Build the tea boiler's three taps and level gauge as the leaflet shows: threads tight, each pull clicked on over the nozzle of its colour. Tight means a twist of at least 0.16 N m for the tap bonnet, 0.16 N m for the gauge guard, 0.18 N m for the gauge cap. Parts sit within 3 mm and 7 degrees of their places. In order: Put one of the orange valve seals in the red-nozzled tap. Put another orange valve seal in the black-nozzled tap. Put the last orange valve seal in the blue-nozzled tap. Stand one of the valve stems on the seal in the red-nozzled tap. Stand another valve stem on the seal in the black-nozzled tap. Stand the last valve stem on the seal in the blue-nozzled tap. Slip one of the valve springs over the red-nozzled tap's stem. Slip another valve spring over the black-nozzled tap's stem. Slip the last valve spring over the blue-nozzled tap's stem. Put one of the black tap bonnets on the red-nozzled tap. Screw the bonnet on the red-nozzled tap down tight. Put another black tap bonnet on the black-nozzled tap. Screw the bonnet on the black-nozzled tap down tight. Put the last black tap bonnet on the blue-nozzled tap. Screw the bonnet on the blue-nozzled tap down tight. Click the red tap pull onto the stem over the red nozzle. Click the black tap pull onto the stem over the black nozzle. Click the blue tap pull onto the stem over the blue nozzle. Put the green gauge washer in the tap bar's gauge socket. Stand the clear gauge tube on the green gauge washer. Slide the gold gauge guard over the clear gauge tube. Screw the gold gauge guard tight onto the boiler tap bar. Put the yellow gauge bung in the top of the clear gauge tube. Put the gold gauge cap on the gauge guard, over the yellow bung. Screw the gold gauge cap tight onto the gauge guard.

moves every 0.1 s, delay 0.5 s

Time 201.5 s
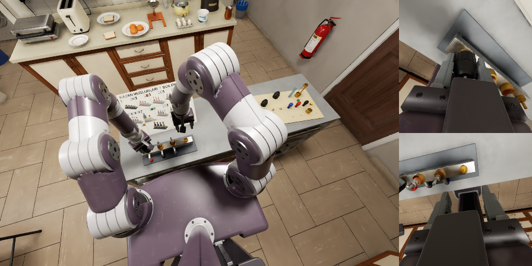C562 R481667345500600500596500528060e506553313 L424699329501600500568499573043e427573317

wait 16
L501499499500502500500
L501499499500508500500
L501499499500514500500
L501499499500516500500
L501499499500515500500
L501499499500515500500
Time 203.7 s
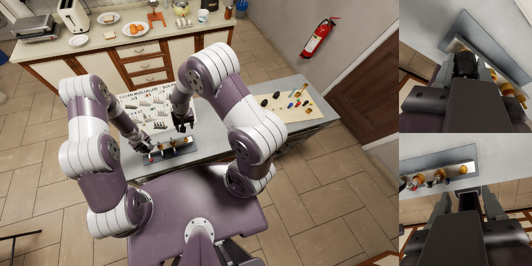C562 R481667345500600500596500528060e506553313 L424699329501600500568499573042e427573317

L501499499500515501500
L501499499500515501500
L501499499500515500500
L501499499500515500500
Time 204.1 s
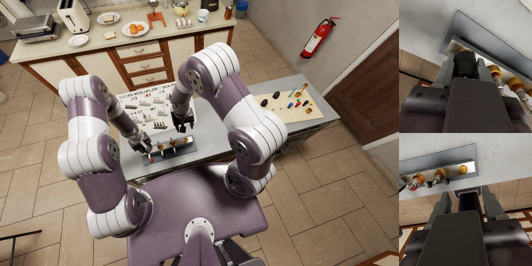C562 R481667345500600500596500528060e506553313 L424699329501600500582499558042e427573316

L500499499500515500497
L500499499500515500500
L500499499500515500500
L501499499500515500500
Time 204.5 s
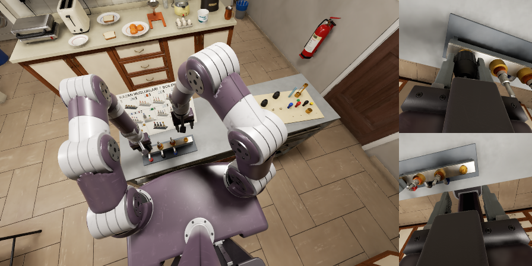C562 R481667345500600500596500528060e506553313 L424699329500600500593500538042e427573316

L501499499500515500500
L501499499500515500500
L501499499500515500500
L501499499500515500500
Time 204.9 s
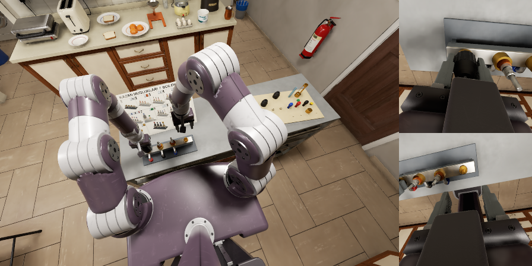C562 R480667345500600500596500528060e506553313 L424699329500600500599500515042e427573316

L500499499500513500500
hold
hold
L500499499500501500500
